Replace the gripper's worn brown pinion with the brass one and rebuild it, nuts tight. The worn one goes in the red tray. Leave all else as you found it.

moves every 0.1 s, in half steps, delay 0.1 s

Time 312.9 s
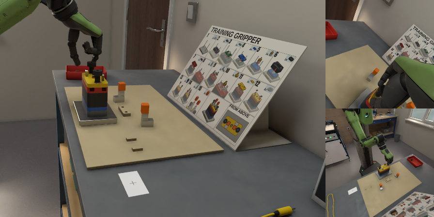C522 R449543453500600501580499561019t517525624i516574626m506543574r490540566e381530397

R518502461498514501500i499495499
R512502490498504501500i499492499
R509498524500494500500i500494499
R506498534500492500500i500498500
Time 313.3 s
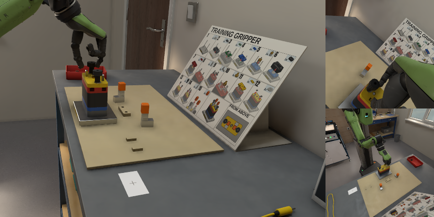C522 R452543451500600500582500558018t515524624i515569625m506543574r490540566e383530396

R504500522
Ri500501500
Ri500501500
hold
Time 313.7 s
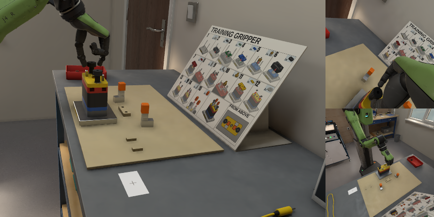C522 R453543453500600500581500559018t515524624i515569625m506543574r490540566e383529398

hold
R499500502
hold
hold
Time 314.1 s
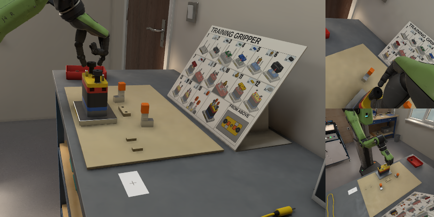C522 R453543453500600500581500559018t515524624i515570625m506543574r490540566e383529398

R500504500
R499506502
hold
R501502502
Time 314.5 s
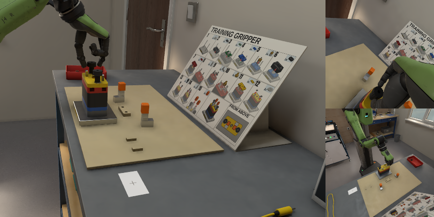C522 R453544454500600500581500559018t515524624i515570625m506543574r490540566e383529398

hold
hold
Rt500503500i500497500
Rt500504500i500496500
Rt500504500i500496500
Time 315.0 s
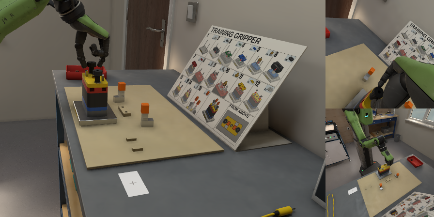C522 R453544454500600500581500559016t515525624i515568625m506543574r490540566e383529398

R498500501500500500500t500503500i500496500
Rt500499500i500496500
Ri500496500
Ri500496500
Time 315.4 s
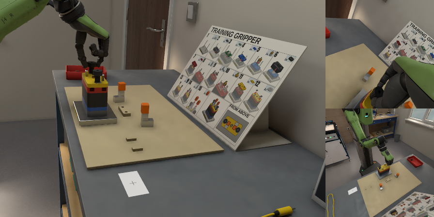C522 R453544454500600500581500559012t515526624i515564625m506543574r490540566e383529398

R500500500t500504499i500497499
Rt501511498i502491497m500500498r500500498
Rt501516496i502486495m500500497r500500497
Rt501516496i502485495m500500497
Rt501516496i502484495m500500497r500500497
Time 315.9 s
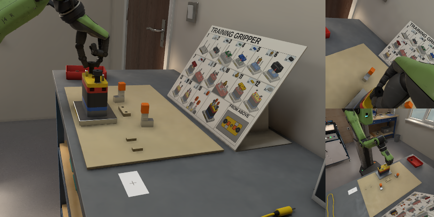C522 R453544454500600500581500559009t515529624i515562625m507543572r490540563e383529398

Rm500500497r500500497
Rm500500497
Ri503484494m500500497r500501497
hold
